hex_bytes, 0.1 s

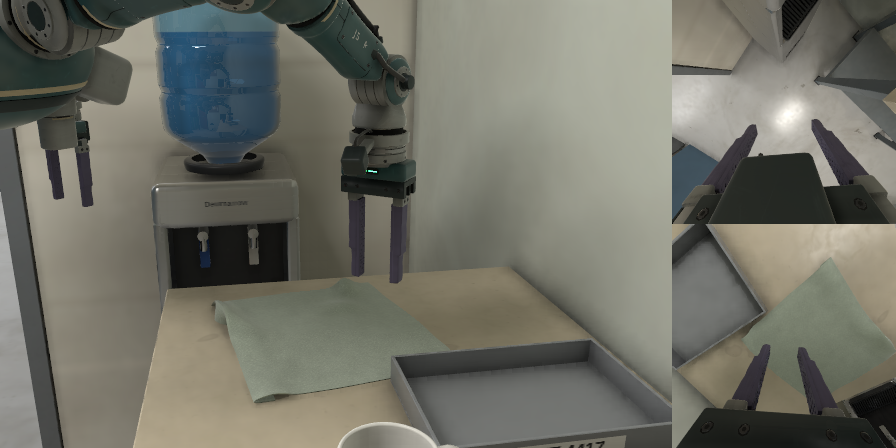R 50 286 736, 0 100 0, -89 0 46, 40. L -483 293 1127, 0 100 0, 81 0 -58, 80. Camera 409, 0 30 96, 100 0 0

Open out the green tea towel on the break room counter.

7E38608357FF802757572800800800800800800000
